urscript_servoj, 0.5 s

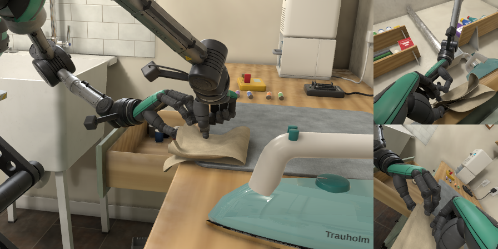R joints 114 7 -141 72 -161 -35 -98, 539 80 195, 1 22 -97, 4 97 22, 0, tips 21 44 80, 17 48 125, 6 44 74, -10 40 67, -22 39 60. L joints 4 44 -37 115 77 27 -46, 493 92 201, 83 -38 -42, -38 17 -91, 23, tips 15 -28 125, 21 -66 125, 4 -66 125, -13 -67 121, -27 -68 109. Torso joints 245. Camera 607 -720 471, -13 94 -31, 99 15 3
servoj([1.9962, 0.1206, -2.4634, 1.2491, -2.8126, -0.6071, -1.7183]) # right
rq_move(255) # right
set_thumb([0.021, 0.044, 0.080]) # right
set_index([0.017, 0.048, 0.125]) # right
set_middle([0.006, 0.044, 0.074]) # right
set_ring([-0.010, 0.040, 0.067]) # right
set_little([-0.022, 0.039, 0.060]) # right
servoj([0.0626, 0.7650, -0.6488, 2.0093, 1.3355, 0.4730, -0.8034]) # left
rq_move(193) # left
set_thumb([0.015, -0.028, 0.125]) # left
set_index([0.021, -0.066, 0.125]) # left
set_middle([0.004, -0.066, 0.125]) # left
set_ring([-0.013, -0.067, 0.121]) # left
set_little([-0.027, -0.068, 0.109]) # left
set_torso([0.245])

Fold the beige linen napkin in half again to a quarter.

servoj([1.9937, 0.1198, -2.4640, 1.2464, -2.8135, -0.6074, -1.7196]) # right
set_index([0.017, 0.047, 0.125]) # right
servoj([0.0707, 0.7632, -0.6618, 1.9908, 1.3145, 0.4838, -0.7823]) # left
rq_move(200) # left
set_thumb([0.015, -0.031, 0.125]) # left
set_index([0.021, -0.064, 0.125]) # left
set_middle([0.004, -0.064, 0.125]) # left
set_ring([-0.013, -0.064, 0.121]) # left
set_little([-0.027, -0.066, 0.109]) # left
